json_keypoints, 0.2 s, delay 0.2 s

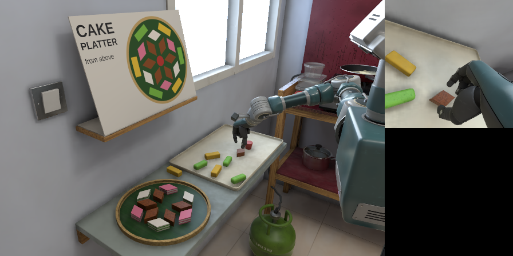R 429 -462 73, 0 0 -100, 68 -74 0, 26, tips 15 19 124, 15 75 126, 7 44 74, -10 40 66, -21 39 60. Base. Camera 238 673 666, 31 -85 -42, -94 -34 1
{"arm": {"points": [428.9, -462.7, 192.7, 413.6, -445.5, 72.8, 444.3, -479.0, 72.6], "thumb": [14.8, 18.8, 124.1], "index": [15.1, 75.2, 125.6], "middle": [6.6, 43.6, 73.9], "ring": [-9.6, 40.1, 66.1], "little": [-21.3, 39.3, 59.6]}, "base": [0.0, 0.0, 0.000]}

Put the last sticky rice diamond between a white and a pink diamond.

{"arm": {"points": [423.7, -484.8, 180.7, 408.8, -467.5, 60.7, 439.4, -501.4, 60.7], "thumb": [15.2, 19.1, 124.1], "index": [15.2, 75.0, 125.6], "middle": [6.6, 43.6, 74.0], "ring": [-9.7, 40.9, 65.4], "little": [-20.8, 39.4, 59.0]}, "base": [-0.1, 0.2, 0.000]}
